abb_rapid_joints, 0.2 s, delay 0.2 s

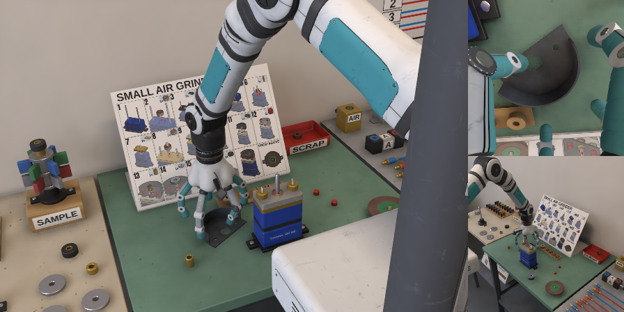R joints -14 56 89 0 35 -15, 621 144 47, 0 0 -100, 88 48 0, 104, tips 0 -45 146, 74 -24 147, 40 55 147, -40 55 147, -75 -25 147. Torso joints 830. Base. Camera -272 417 775, 80 -29 -53, -37 -93 -5
MoveAbsJ [-14.2,56.4,88.8,0.2,34.8,-14.6], vmax, fine, tool0;
g_MoveTo 104.3;
Set_thumb [0.0,-45.0,146.4];
Set_index [73.8,-23.8,146.5];
Set_middle [39.7,54.9,146.7];
Set_ring [-39.7,54.8,146.6];
Set_little [-75.5,-24.6,146.7];
Set_torso [830.0];
Set_base [0.0,0.0,0.0];

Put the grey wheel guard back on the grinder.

MoveAbsJ [-14.2,60.0,86.9,0.2,33.1,-14.7], vmax, fine, tool0;
Set_index [74.7,-24.7,147.0];
Set_middle [40.0,54.7,146.7];
Set_ring [-40.0,54.6,146.7];
Set_little [-74.2,-24.2,146.3];
